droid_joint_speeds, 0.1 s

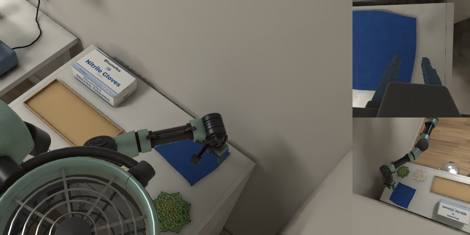R joints 0 73 62 44 -51 -83 -30, 664 -195 85, 24 -3 -97, -13 -99 0, 35. Torso joints 560. Camera 49 -432 1233, 47 31 -83, 64 -77 8

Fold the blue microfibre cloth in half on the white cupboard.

[0.00, 0.00, 0.00, 0.00, 0.00, 0.00, 0.00, 0.56, -0.082]
